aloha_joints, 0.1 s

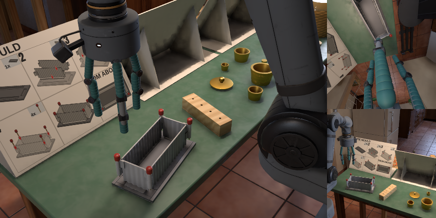R joints -3 -9 14 99 -22 79 52, 541 78 216, 0 0 -100, -88 -47 0, 75. Torso joints 722. Base. Camera 106 425 614, 55 -60 -58, -75 -66 -2
[-0.057, -0.151, 0.242, 1.731, -0.389, 1.379, 0.902, 0.59, 0.722, 0.000, 0.000, 0.000]

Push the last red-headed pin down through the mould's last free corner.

[-0.057, -0.152, 0.243, 1.721, -0.397, 1.399, 0.894, 0.60, 0.722, 0.000, 0.000, 0.000]
